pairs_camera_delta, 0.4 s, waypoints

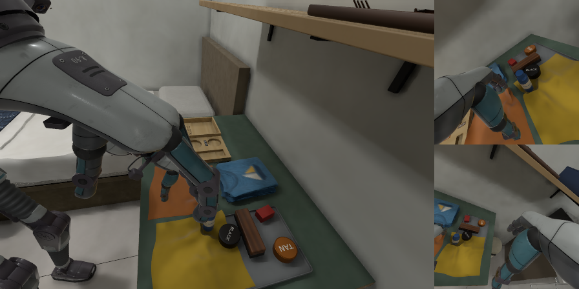R -89 58 241, -8 81 59, 99 10 0, 119, tips 21 -14 152, 30 130 154, 6 130 155. L -98 153 623, -7 79 60, -96 11 -26, 107, tips 22 6 153, 33 -121 155, 9 -122 154. Base. Camera 590, 8 -80 -59

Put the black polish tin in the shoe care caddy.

R: position x=+0 y=+0 z=+0 thumb thumb_x=+0 thumb_y=+0 thumb_z=+0 index index_x=+0 index_y=+0 index_z=+0 | L: position x=+30 y=-26 z=-37 rotation rx=-1.3 ry=+12.1 rz=+9.6 grip=-19 thumb thumb_x=+0 thumb_y=-10 thumb_z=+0 index index_x=+0 index_y=+8 index_z=+0 middle middle_x=+0 middle_y=+9 middle_z=+0 | base forward=+0 left=+0 turn_left=+0.0
